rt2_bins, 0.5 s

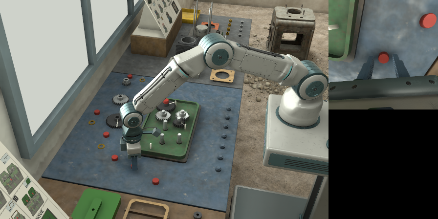R 634 280 14, 0 0 -100, -40 92 0, 41. Base. Camera 281 1265 1039, 19 -78 -60, -97 -24 1

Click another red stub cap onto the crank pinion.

0 128 128 123 128 128 128 161 128 128 128
